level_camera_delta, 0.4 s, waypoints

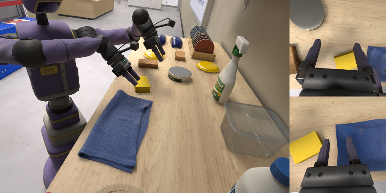R -4 331 566, 74 64 -20, -20 -7 -98, 34. L 101 276 701, 59 80 -13, -21 0 -98, 68. Camera 423, 6 58 81, 100 -10 0

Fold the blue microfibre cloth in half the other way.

R499572497500500500500 L500500500500500500500
